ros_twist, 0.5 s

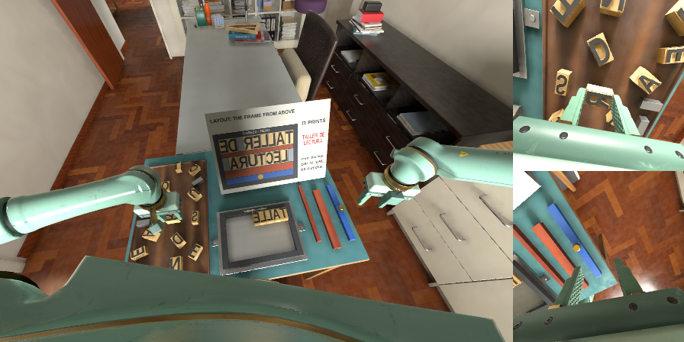R 404 -299 130, 0 0 -100, 0 -100 0, 50. L 301 313 61, 1 0 -100, -29 96 0, 41. Base. Camera 114 10 654, 56 8 -83, 13 -99 0

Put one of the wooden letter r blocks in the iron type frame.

right_twist: {linear: {x: 0.000, y: 0.000, z: 0.000}, angular: {x: 0.00, y: 0.00, z: 0.00}}
right_gripper: {position: 0.050}
left_twist: {linear: {x: 0.028, y: -0.206, z: 0.024}, angular: {x: -0.01, y: 0.01, z: 1.35}}
left_gripper: {position: 0.031}
cmd_vel: {linear: {x: 0.000, y: 0.000}, angular: {z: 0.000}}
